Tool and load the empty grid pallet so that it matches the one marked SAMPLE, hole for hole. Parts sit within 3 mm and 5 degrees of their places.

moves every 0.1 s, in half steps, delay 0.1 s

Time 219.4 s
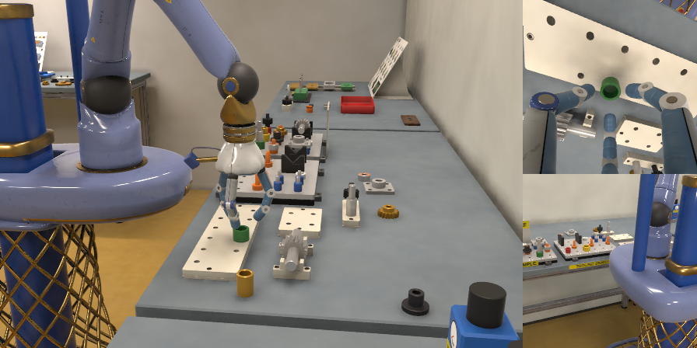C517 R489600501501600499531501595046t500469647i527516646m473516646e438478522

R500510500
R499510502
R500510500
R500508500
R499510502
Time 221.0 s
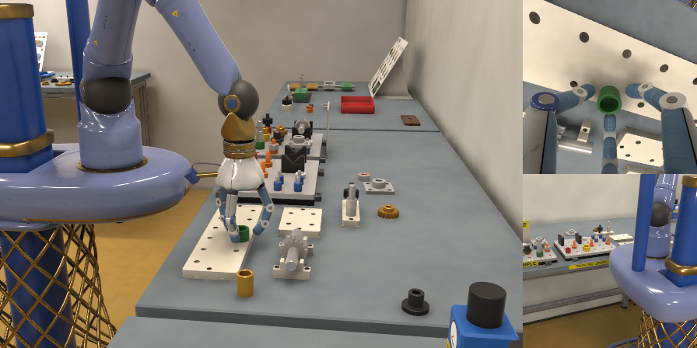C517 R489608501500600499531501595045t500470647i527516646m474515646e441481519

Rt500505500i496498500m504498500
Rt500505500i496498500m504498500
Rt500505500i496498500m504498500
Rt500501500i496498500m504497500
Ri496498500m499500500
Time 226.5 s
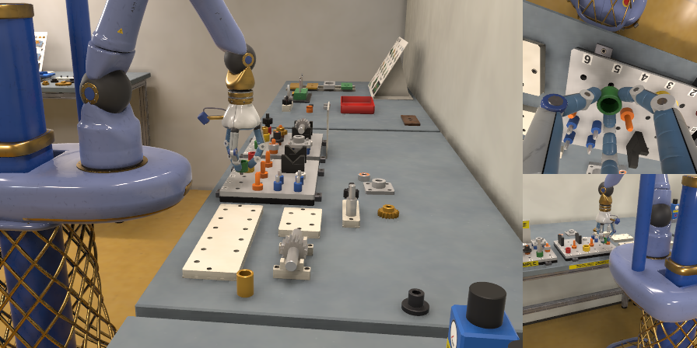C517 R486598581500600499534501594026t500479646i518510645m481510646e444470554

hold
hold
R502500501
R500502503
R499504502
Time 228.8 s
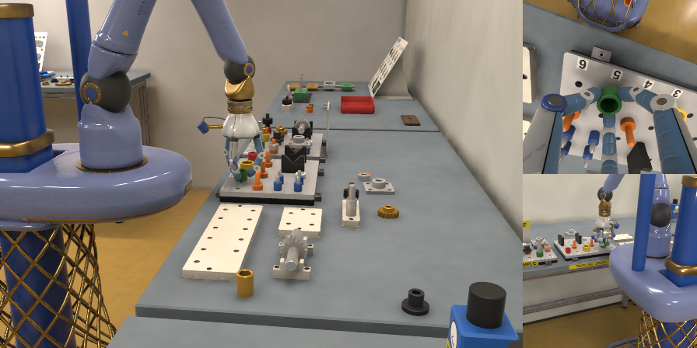C517 R486603581500600497534502594027t500479646i518510646m481510646e450472554

R500506500
R500506500
R500504500
R500502500
Rt500514494i487491493m515490492
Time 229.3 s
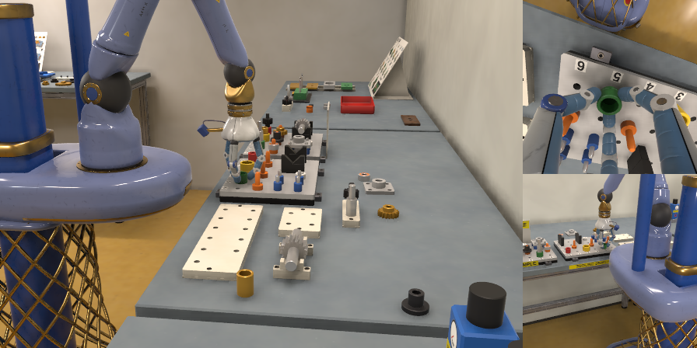C517 R486605581500600497534502594026t500479646i518510646m481510646e451473555

Rt500516493i485490492m517488490
Rt500517492i483489491m519487489
hold
Rt500509497i491494496m510493496
Rt500499500i500500501m500500501
Ri501501500m499500500
Rt500498500i502501500m499501500
Ri502501499m498501499
Rt500498500i502501500
Rt500494500i505503500m495503500
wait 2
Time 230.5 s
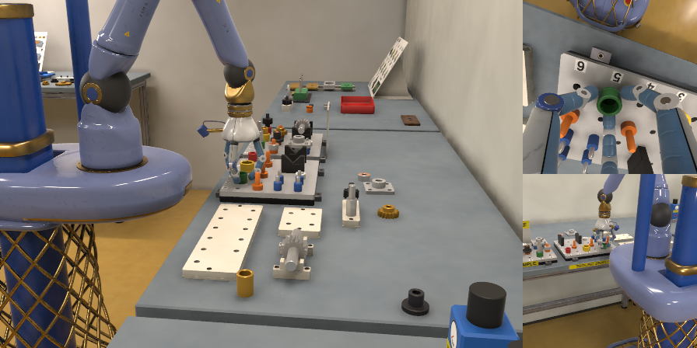C517 R486605581500600497534502594037t500473647i523512646m477512646e452473555

Ri502502501
Rm500501500
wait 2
R499492502
R499482502
R500474500
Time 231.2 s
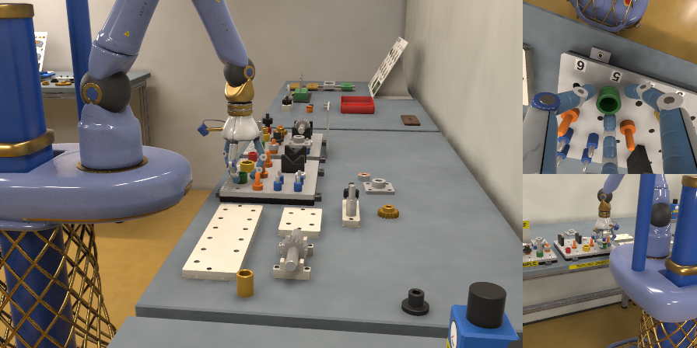C517 R486604581500600497534502594043t500470647i526515647m475514646e451473555

R500470500
R502464501
R502460501t500499500i501501500m498501500
R510462503499496502500
R522468505499492502500
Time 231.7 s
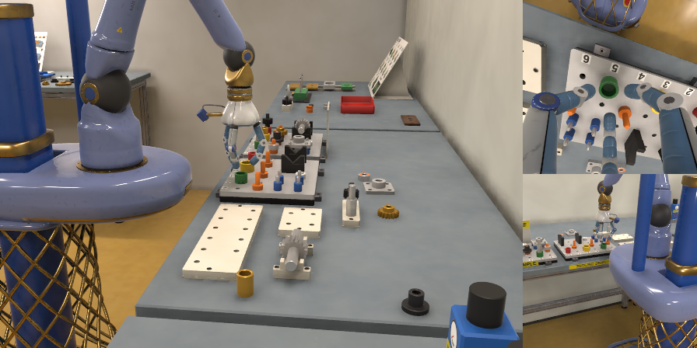C517 R486594581500600497534503594044t500470647i526515647m474515646e442469555

R538480510500488500500
R547492514500484500500
R555500518500480500500
R558500518500478500500
R558500518501478498500
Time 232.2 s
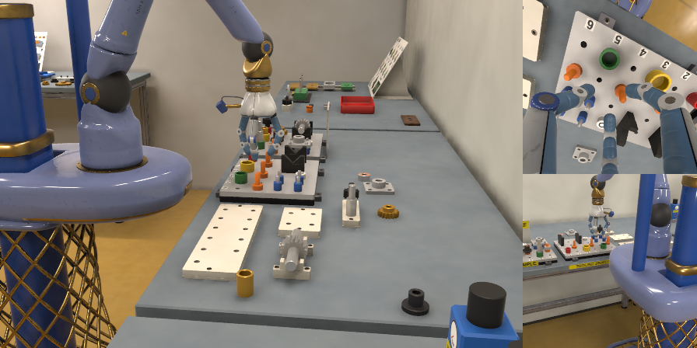C517 R498591585500600497519503598046t500469647i527516647m473516647e448471554

R558500518501478498500
R562500518501478498500
R566502519501478498500
R568502521500476500500
R568500521500476500500
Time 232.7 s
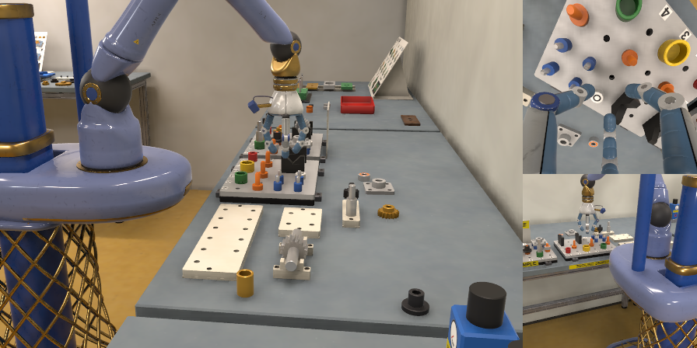C517 R515591590500600498498502600046t500469647i527516647m473516647e461479551

R568502521501476498500
R566504519501476498500
R566502519500476497500
R566498519500476497500e540544504
R565496518501476498500
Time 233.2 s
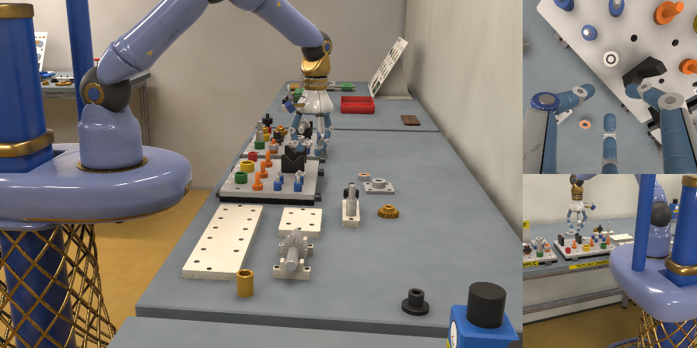C517 R533591595500600498475502597046t500469647i527516647m473516647e475491553

R564498520501476498500
R562500518501476498500
R563502517500478497500
R562502516500480497500
R558500518501480498500
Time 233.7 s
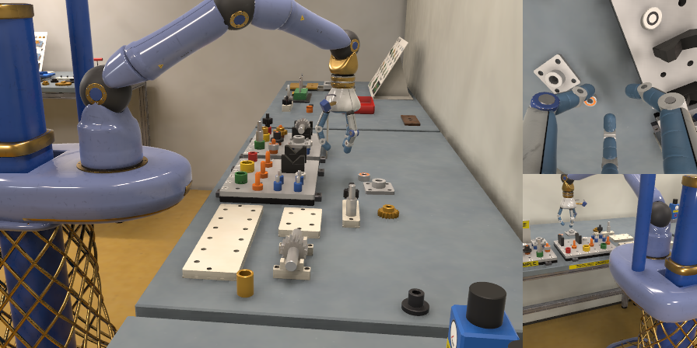C517 R550591600500600499455501589046t500469647i527516647m473516647e485504557

R555496518501480498500
R552498518500480497500
R543506516500482497500
R534516512501482498500
R523526506501484498500
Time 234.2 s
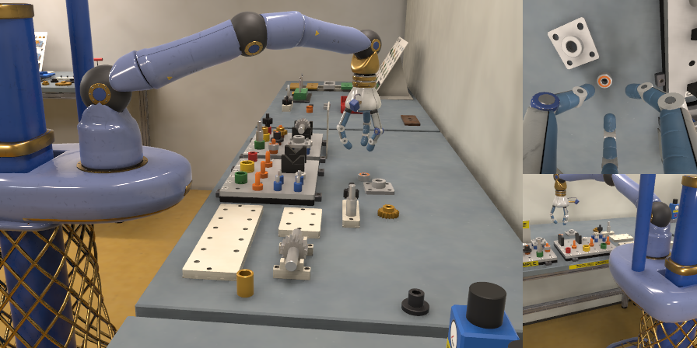C517 R564592604501600499439501579046t500469647i527516647m473516647e493519567

R512534504500488497500
R503534502498492499500
R500532500
R500528497
R500520497
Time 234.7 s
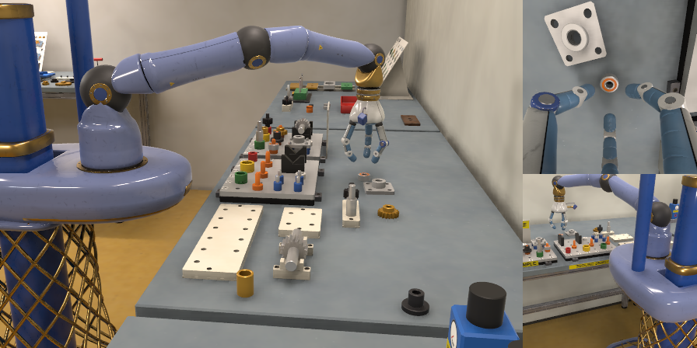C517 R566601604501600499433501574046t500469647i527516647m473516647e495527570

R500510500501500498500
R500504500
hold
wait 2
R499502502
R499508502
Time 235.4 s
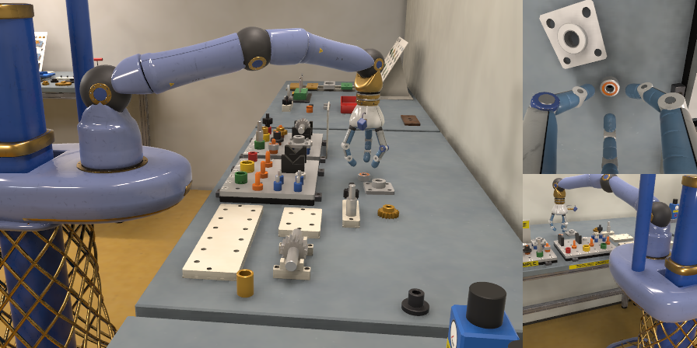C517 R566603604501600500433501574046t500469647i527516647m473516647e495527569

R500510500
R500512500
R500512500
R501510498
R500510497
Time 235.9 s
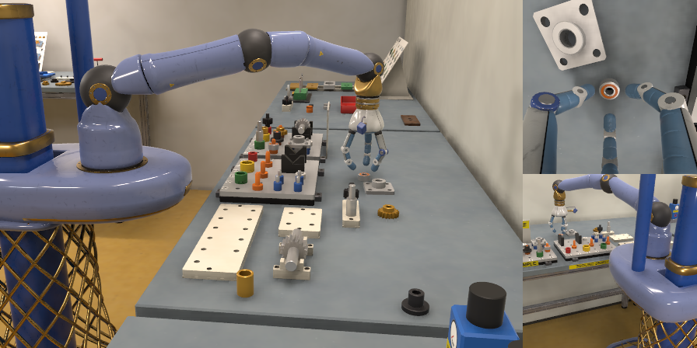C517 R566606604501600500433501574046t500469647i527516647m473516647e495528569

R500510497
R500510497
R498510499
R498512499
R500512500
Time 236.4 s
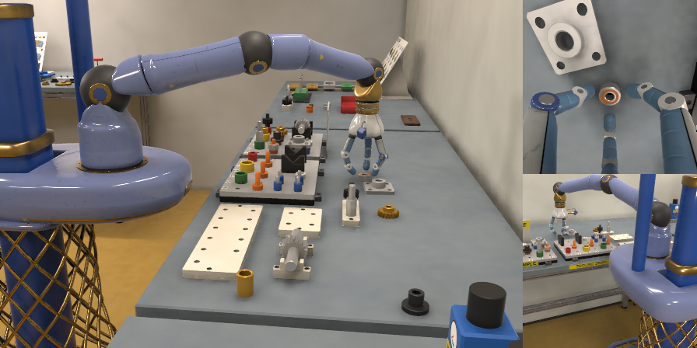C517 R566609604501600500433501574046t500469647i527516647m473516647e496529569

R500512500
R499510502
R499510502
R500508503
R502504501
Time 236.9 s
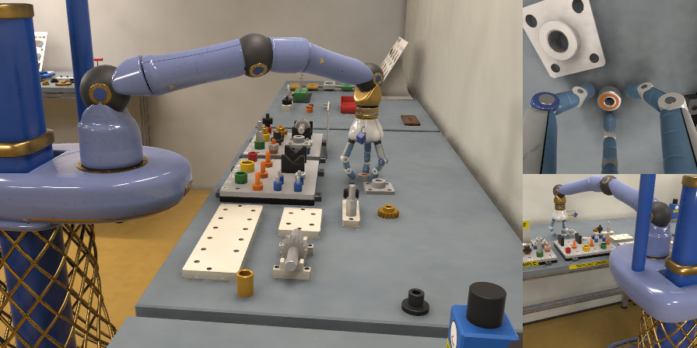C517 R566612604501600500433501574046t500469647i527516647m473516647e496531569

R500500500
hold
hold
Rt500503500i497498500m502499500
Rt500506500i495497500m504498500
hold
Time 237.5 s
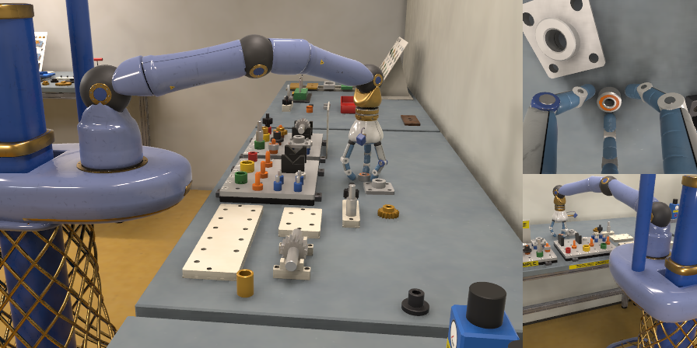C517 R566613604501600500433501574044t500471647i526515647m474515647e496531569

Rt500506500i495497500m504498500
Rt500506500i495497500m504498500
Rt500506500i495497500m504498500
Rt500500499i495497500m504498500
Ri499499499m504497500
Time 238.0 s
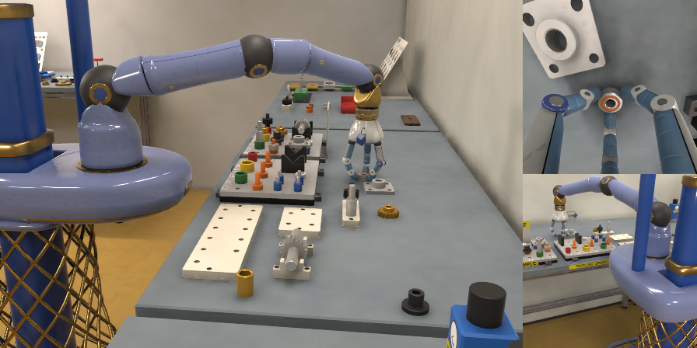C517 R566612604501600500433501574030t500478647i520512648m479512647e496531569

Rt500503499i497498499m501499500
Rt500510497i490494495m508496496
Rt500515495i484491492m513493493
Ri484490492m514492493
Ri484490492
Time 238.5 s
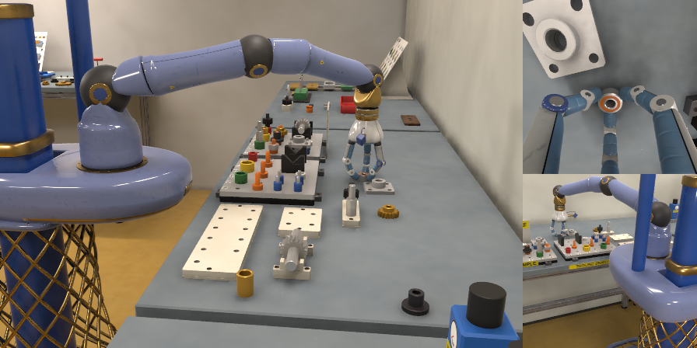C517 R566613604501600500433501574027t500480647i518511647m481511646e496531569

R500498500
R500490500
R499480502
R499472502
R500468500
R503462500
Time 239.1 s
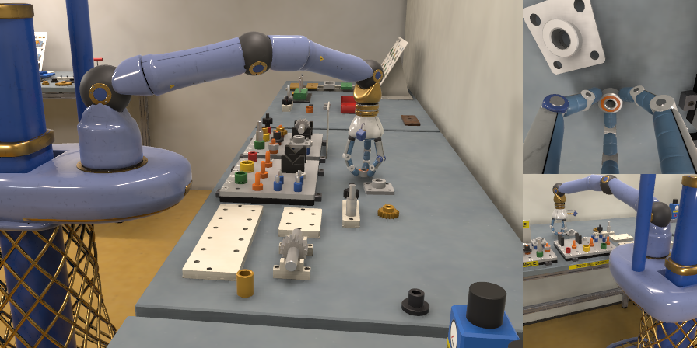C517 R566609605502600500433501574027t500480647i518511647m481511646e496529569

R503456500
R500454497t500514494i483489491m516490492
R498452496500504500500t500515493i481488489m518489490
R494450495500506500500t500517492i479486488m519488489
R487454494499506502500
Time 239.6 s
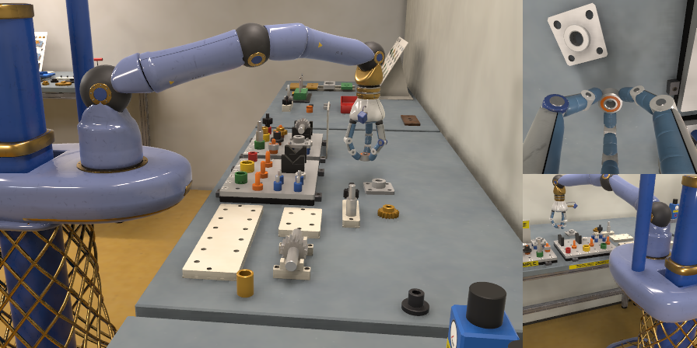C517 R566597604502600500434501575026t500480646i518511647m481511646e494524570

R470468486499504502500e487458464
R455484477502504501500i479487488e479442443
R444494471502506501500e472438442
R441498471500506500500e470444448
R441498468499506502500e468448454
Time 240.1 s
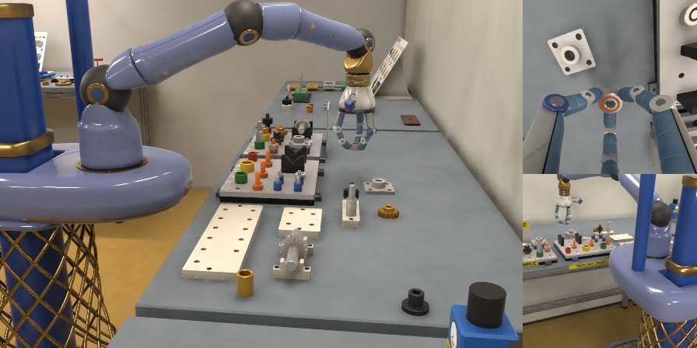C517 R557591600502600500438501578026t500480646i518511647m481511646e489511560

R442498464500506503500
R440498466502506501500
R439498467502506501500
R438498466500506503500
R436498465500506503500
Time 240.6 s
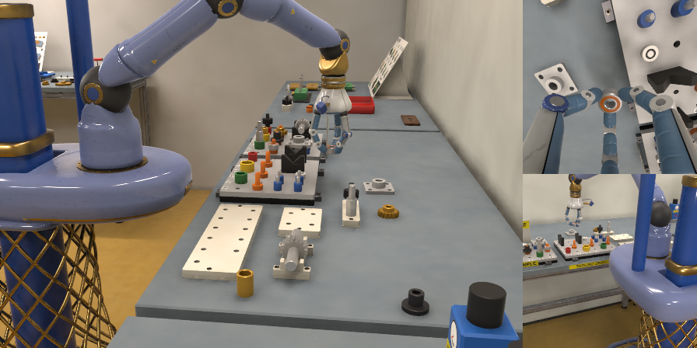C517 R541590591502600500442501582026t500480646i518511647m481511646e479497548

R438496466499506502500
R439496467499506502500
R441500468500506503500
R444504468502506501500
R444502471500506500500
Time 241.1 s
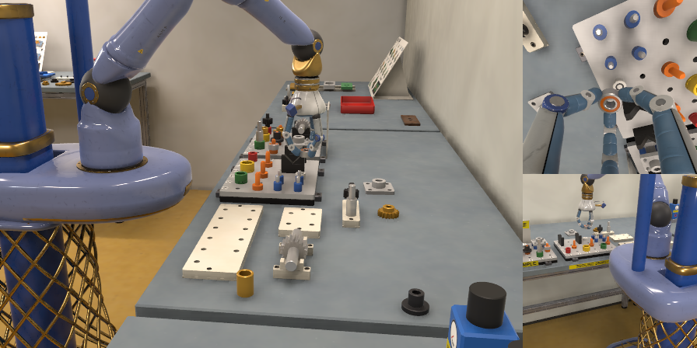C517 R524590582502600499447501585026t500480646i518511647m481511646e467486542

R446500472499506502500
R448498472500506503500
R453498473500506503500t500514494i482489490m516490491
R453498476t500516493i480487489m518489490
R453496478500504500500t500517492i479487488m519488489
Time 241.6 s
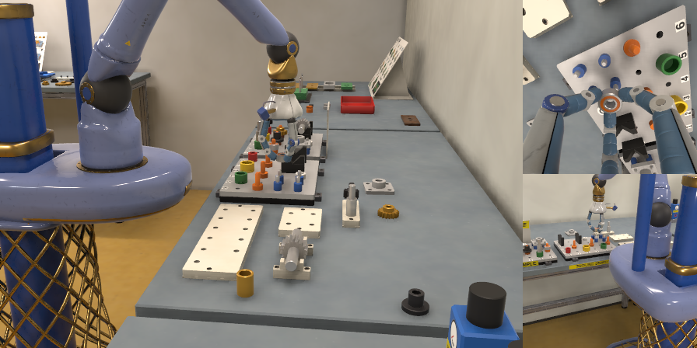C517 R510590574501600499452501588026t500480647i518511647m481511646e455478540

R458498479
R462500480
R468500482500502503500
R471502485
R479506488
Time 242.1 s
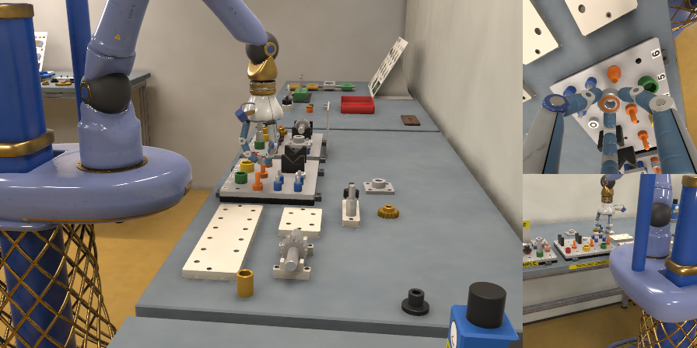C517 R499590568501600499454501589026t500480647i518511647m481511646e445473541

R488510493
R494508498
hold
hold
hold
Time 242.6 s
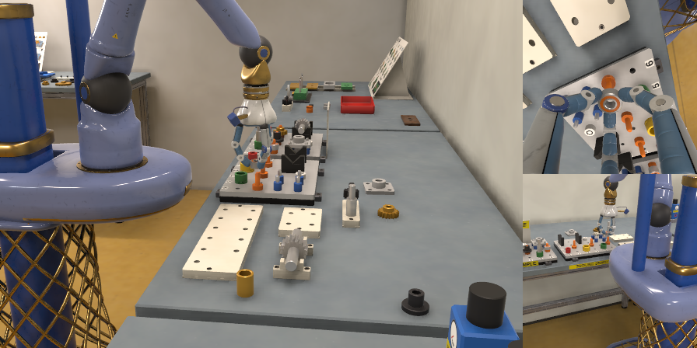C517 R495592567501600500455501589026t500480647i518511647m481511646e444472541

R501502498
R501504498498500499500
R501504498
R500504500498500499500
R500506497
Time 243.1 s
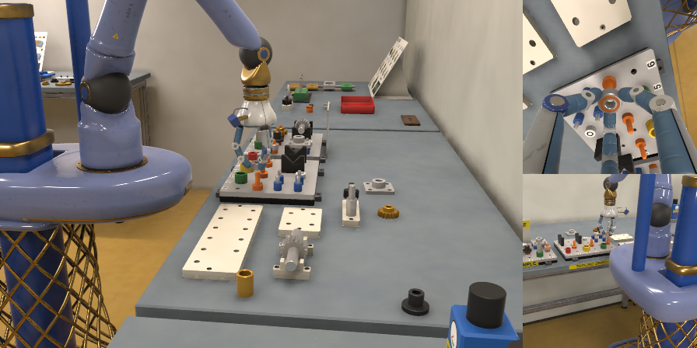C517 R496593566501600499455502589026t500480647i518511647m481511646e445473541

R500506497498500499500
R500504500
hold
R500500500
hold
R500500500
hold
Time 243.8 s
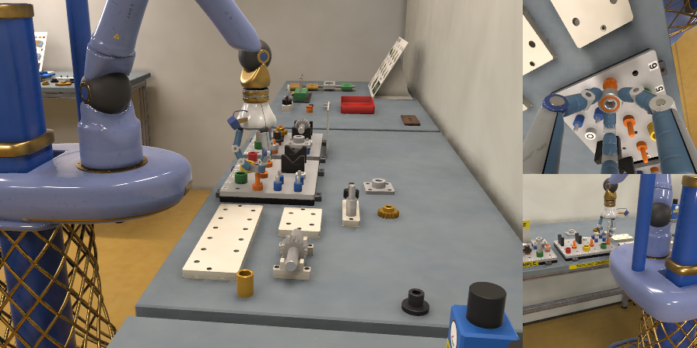C517 R496594566502600498455503589026t500480647i518511647m481511646e445473541

hold
R500500500
R500502500
R500504500
R500504500
R500506500
R500506500i480486488m520489489
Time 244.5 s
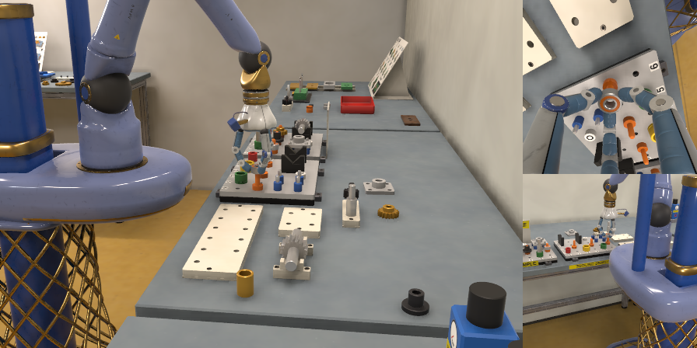C517 R496595566502600498455503589026t500480647i518511647m481511646e446473541

R500506500
R500506500
R500508500
R498508499
R498508499
